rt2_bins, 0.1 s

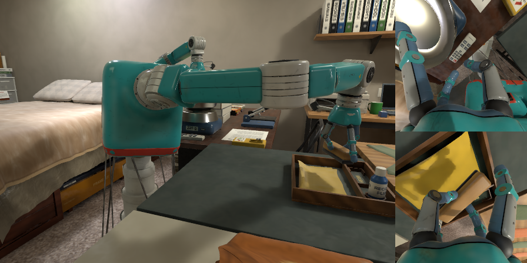R 530 -438 887, 5 14 -99, 93 -37 -1, 24, tips 0 -17 122, 75 0 122, 0 20 123, -85 0 118. L 336 248 1026, 0 0 -100, 73 -69 0, 18, tips 0 16 123, 94 0 110, 0 -16 123, -93 0 111. Base. Camera -96 -948 1095, 33 91 -23, 94 -34 0

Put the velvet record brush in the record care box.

0 136 125 127 128 127 118 237 128 128 128 128 128 128 128 128 128 128 128 128 128 128 128 128 128 128 216 128 128 128 128 128 128 128 128 128 128 128 128 128 128 128
